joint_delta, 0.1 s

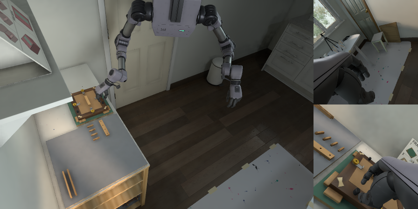R joints -30 22 102 -26 -60 84, 282 -484 77, 4 -10 -99, 50 -86 11, 9, tips 14 30 124, 22 64 125, 5 44 72, -11 40 64, -27 38 58. L joints -20 42 122 25 -59 24, 401 401 202, 1 -1 -100, -100 1 -1, 34, tips 15 -23 124, 23 -71 125, 5 -71 125, -11 -40 66, -27 -38 60. Torso joints 709. Base. Camera 1295 -200 1142, -67 8 -73, 4 100 8

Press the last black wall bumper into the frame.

R501494502496498497499t500500500i500500500m500500501r500500502l500500501 L500500500500500500501t500500500i500500500m500500499r500500500l500500499 B500500500
